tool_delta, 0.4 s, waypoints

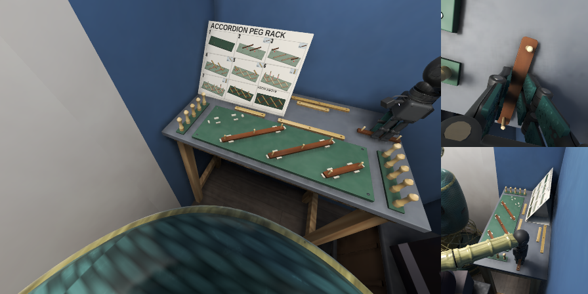R 596 424 417, 0 100 -1, 42 1 91, 19. Base. Camera 435, 0 77 64, 100 0 0

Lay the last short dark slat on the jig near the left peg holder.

R554489459500500495481 B500500500
